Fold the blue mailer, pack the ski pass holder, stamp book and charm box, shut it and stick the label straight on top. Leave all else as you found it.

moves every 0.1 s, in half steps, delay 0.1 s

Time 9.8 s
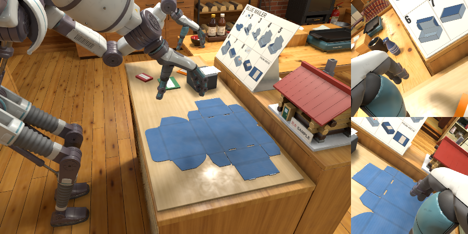C535 R503606438500600500596500527119t521487652i530630654m506630655e409482370 L519621596500600500404500473119t521513652i530370654m506370654e405636606

hold
B500499500
B499497500
B497493500
B496489500
B495486500
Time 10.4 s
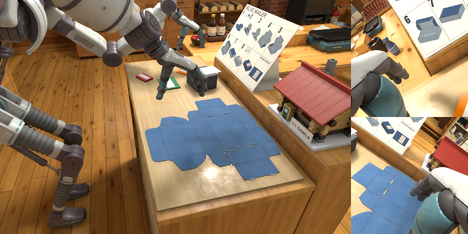C535 R503606436500600500596500527119t521487652i530630654m506630655e409482367 L518622594500600500404500473119t521513652i530370654m506370654e405636603

B493483500
B492480500
B491476500
B490474500
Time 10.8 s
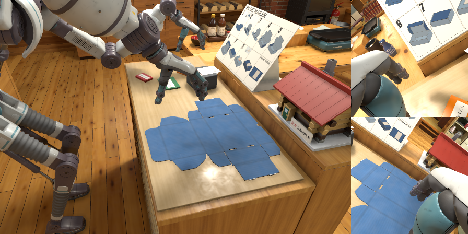C535 R502607430500600500596500527119t521487652i530630654m506630655e409482361 L518621587500600500404500473119t521513652i530370654m506370654e404636597

B489471500
B488469500
B488466500
B487465500
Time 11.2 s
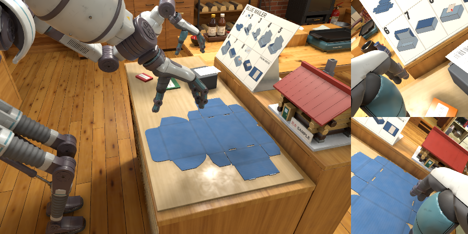C535 R501606417500600500596500527119t521487652i530630654m506630655e407482348 L517621575500600500404500473119t521513652i530370654m506370654e403636585

B486463500
B485462500
B485460500
B485459499
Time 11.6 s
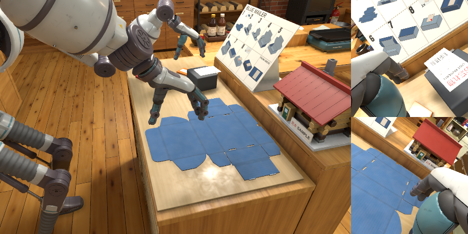C535 R499606398500600500596500527119t521487652i530630654m506630655e406482328 L515621556500600500404500473119t521513652i530370654m506370654e401636564

B485459499
B485459500
B485460500
B485460500
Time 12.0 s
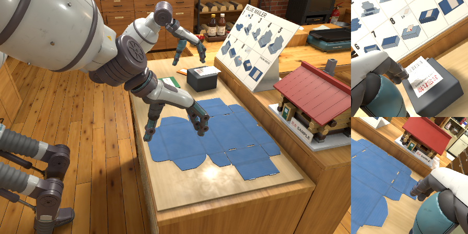C535 R498607382500600500596500527119t521487652i530630654m506630655e404482314 L514621540500600500404500473119t521513652i530370654m506370654e400636550

B485461500
B485461500
B486463500
B487464500
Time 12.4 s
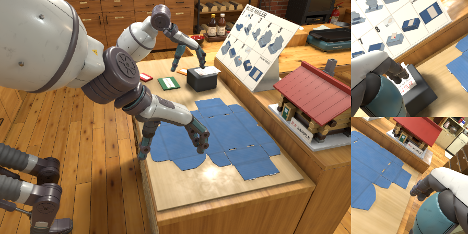C535 R496606364500600500596500527119t521487652i530630654m506630655e403482296 L512621522500600500404500473119t521513652i530370654m506370654e399636532

B487467500
B488469500
B489471500
B490473500
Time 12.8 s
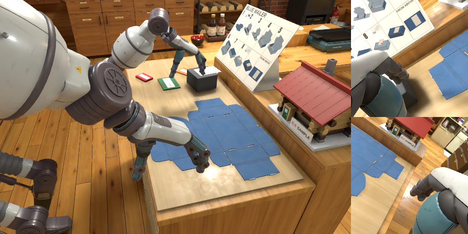C535 R495606348500600500596500527119t521487652i530630654m506630655e401482278 L511621506500600500404500473119t521513652i530370654m506370654e397636514

B491477500
B493480500
B494483500
B495486500
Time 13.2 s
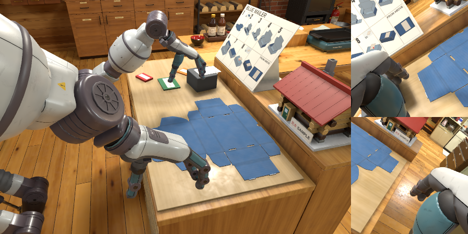C535 R494607338500600500596500527119t521487652i530630654m506630655e401482270 L510621496500600500404500473119t521513652i530370654m506370654e396636507

B496490500
B497493500
hold
hold
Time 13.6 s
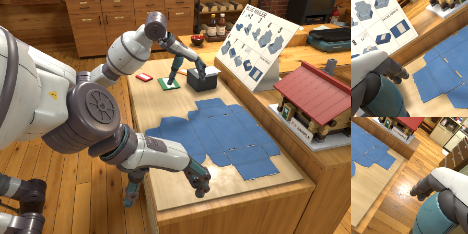C535 R493607333500600500596500527119t521487652i530630654m506630655e400482265 L510621491500600500404500473119t521513652i530370654m506370654e396636501

hold
Lt502499500i500499500
Lt529482503i501488495m500494499
Lt564446493i503477488m500479496
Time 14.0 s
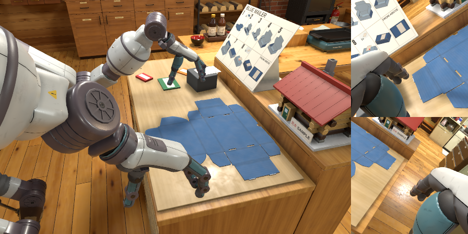C535 R493606334500600500596500527119t521487652i530630654m506630655e400482265 L510621492500600500404500473119t522513652i530370654m506370654e396636502

Lt572411470i506460473m500459487
Lt539391446i507463471m500452476
Lt490406446i505471474m501468481
Li502488487m501483486
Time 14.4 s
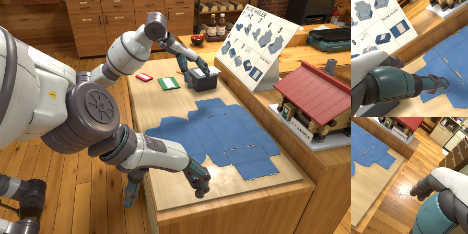C535 R493606333500600500596500527119t521487652i530630654m506630655e400482265 L510621491500600500404500473076t602430626i535336634m506330642e396636501

Li501495494m500492492
Lt489493496i501496495
Rt502501500i500501500 Li501496495m500497497
Rt530518503i501512495m500506499 Lt498499500
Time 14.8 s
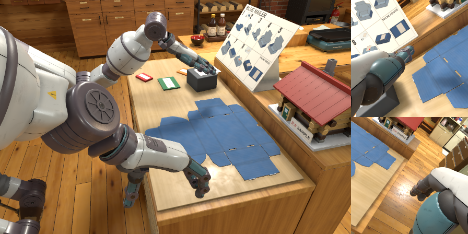C535 R493606333500600500596500527119t521487652i530630654m506630655e400482265 L510621491500600500404500473035t574373593i537326624m506311627e396636501

Rt564554493i503523488m500521496 Lt500499500i500498497
Rt572589470i506540473m500541487 Li500498497
Rt538609446i507537471m501548476 Li500497496
Rt490594446i505529474m501532481 Lt497499500
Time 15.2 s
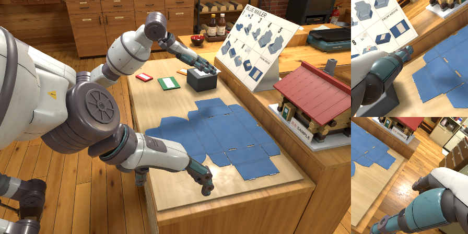C535 R493606333500600500596500527098t584533646i533650644m506652651e400482265 L510621491500600500404500473035t574373592i537325623m506310626e396636502

Ri502513487m501517486 Lt499500500
Rt482521487i501505494m500508492
Rt489507498i500503497 Lt501500500
Ri501503496
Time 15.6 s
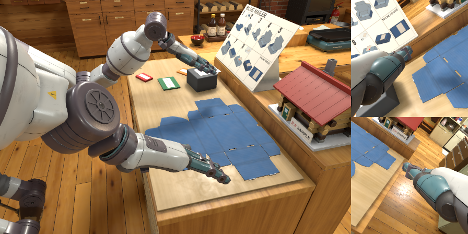C535 R493606333500600500596500527036t578625593i537676622m507687629e400482265 L510621491500600500404500473035t572372592i537325622m506310626e396636502

R499502502i500503497
R497508505500498500500t498501499i500501498
R494516508502494501500 Lt501500500
R491524511502492501500t500501499i500499500
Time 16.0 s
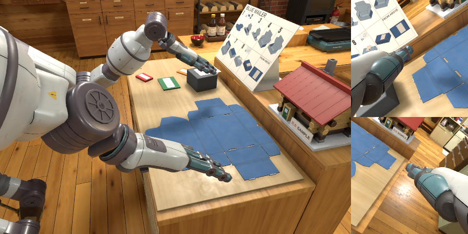C535 R493608334500600500596500528035t572628593i537677621m506690626e401484265 L510621491500600500404500473035t573372592i537325622m506310626e396636502

R488530516502490501500i500499500 Lt499499500
R485538521502488501500i500499500 Lt496498500
R482542524505486503500i501504495
R479548527507484502500t501500500e515554473 Lt498499500
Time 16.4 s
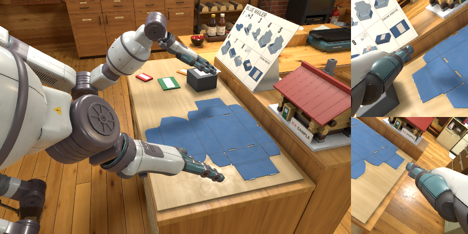C535 R491613337499600502594501534033t573628592i537672626m506690626e403488262 L510621491500600500404500473035t574372592i537325622m506310626e396636502

R476552530509482502500e513566467 Lt498499500
R470556532509480502500t501500500i500499500 Lt499500500
R466556533508480500500i500499500
R461558537510480499500i500499500 Lt501501500
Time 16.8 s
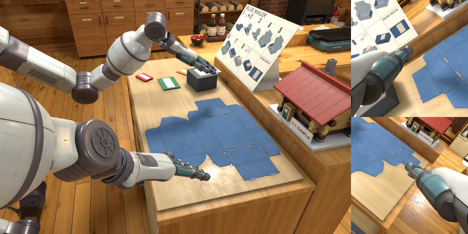C535 R485625345497600507588500548033t575627592i537672626m506690626e407504255 L510621491500600500404500473034t572372592i537325622m506310626e396637502

R457560538512480498500i500506493 Lt501500500
R457558536514480498500t498501500
R454556535513480496500
R450554536513480496500
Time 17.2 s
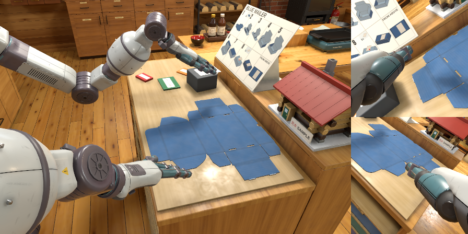C535 R477636352496599513581495559034t574627592i537673625m506690626e408517250 L510621491500600500404500473035t573372592i537325622m506310626e396637502

R448552534515482493500t501500500i500499500 Lt501500500
R447550533515482493500
R447544531516484491500 Lt499500500
R446540529516486491500i501506493 Lt496499500
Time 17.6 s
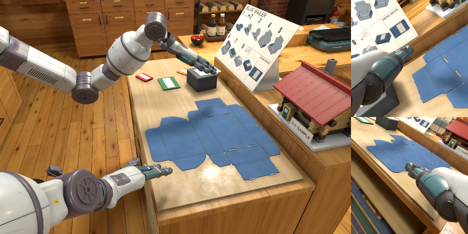C535 R466647359498598522572486568033t575627592i537671627m506690626e404537243 L510621491500600500404500473035t575373592i537324622m506310626e396637502

R447538524514488490500t498501500
R448534520514490490500e444588479 Lt494497500i500498497
R451530517513490488500e436584482 Lt497498500
R452528514511492486500i500499500e432576483 Lt497499500
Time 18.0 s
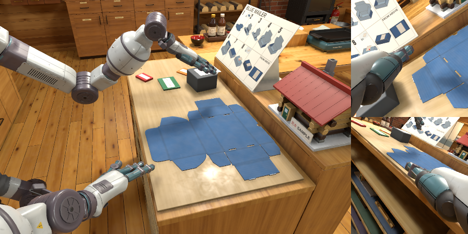C535 R455655365503595532563474573034t575627592i537675623m506690626e394557238 L510621491500600500404500473035t573372592i537325622m506310626e396636502

R453526510509494487500e432570489 Lt501500500i500500499
R456520507509496487500 Li501497496
R459516504509498487500i501506493 Lt501500500
R460518499507498488500 Lt499500500
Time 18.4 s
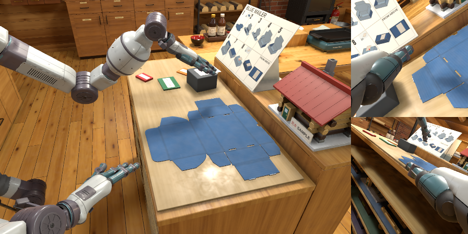C535 R446660368511592538557462573032t574628592i537671628m506690626e379572235 L510621491500600500404500473033t574372592i537327625m506310626e396636501

R464514498505498488500 Lt501500500i500496495
R467512495505500488500i500499500
R470510497503502491500i500499500
R471510494502502491500 Lt499500500
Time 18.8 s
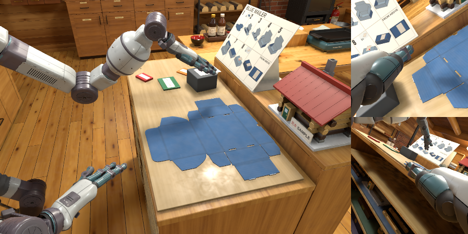C535 R438663367520588543552454572033t574628592i537673625m506690626e360583235 L510621491500600500404500473034t574373592i537326624m506310626e396636501

R475508493502500491500i501506493 Lt498499500
R479506494502500491500
R484506494500502492500
R486504496498502494500i500499500 Lt499500500
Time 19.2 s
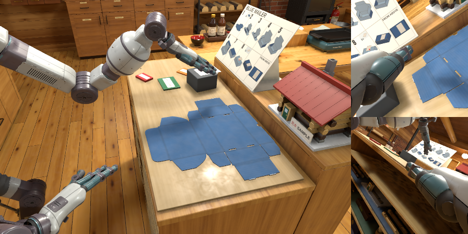C535 R434664366525587543549450571034t574628592i537674624m506690626e352586236 L510621491500600500404500473034t573372592i537326624m506310626e396636501

R488502495499500496500t499500500i500499500 Lt501500500
R493502496 Lt499500500i500500499
R495502497t499501500i500506493
R498500499500500500500 Lt499500500i500500499
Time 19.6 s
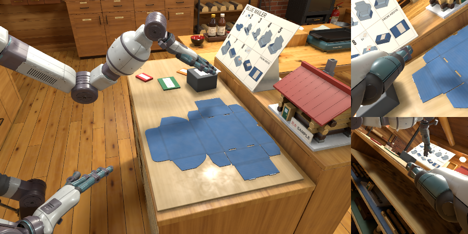C535 R431665365529586543548449571032t573628592i537671627m506690626e346587237 L510621491500600500404500473033t573372592i537327625m506310626e396636501

Li501495493
Rt500499500
Rt501500500i500499500
Rt499500500
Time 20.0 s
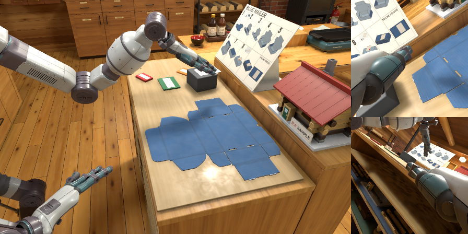C535 R431665365529586543548449571034t573628592i537675623m506690626e346587237 L510621491500600500404500473033t572372592i537327625m506310626e396636501

L500502506500508500500
Ri501506493 L500504513502516499500
L499508519502524499500
L502512520502530499500
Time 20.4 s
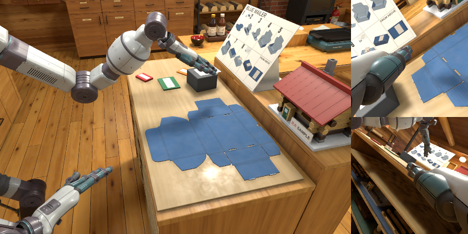C535 R431665365529586543548449571033t572628592i537673625m506690626e346587237 L510622493500600501402500481034t572372591i537326624m506310626e394636504

Ri500499500 L506516521502534499500
Ri500500499 L508516519502536499500
Ri500499500 L510516518500536500500
Ri501505493 L513514515500534500500
